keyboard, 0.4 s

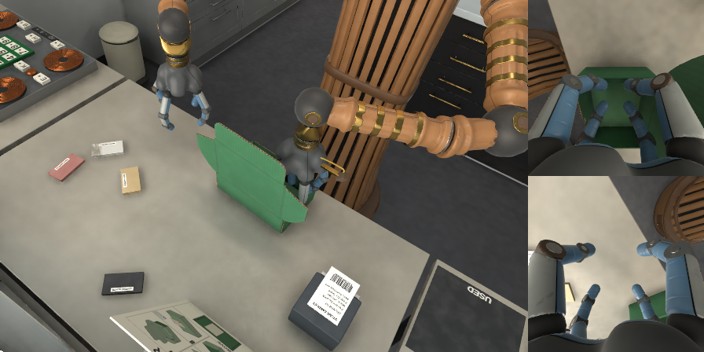R -174 774 851, 0 100 0, 89 0 -46, 105, tips 0 -62 179, 62 0 179, 0 62 179, -62 0 179. L 155 777 584, 1 100 -2, 11 -2 -99, 47, tips 0 33 178, 34 -1 177, 0 -34 179, -34 0 179. Base. Camera 871, 7 78 63, 100 -10 0

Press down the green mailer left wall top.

R> f1 s1 L> f2 x14 thumb 0 -6 -3 index -10 1 -5 middle 0 10 -4 ring 10 0 -4
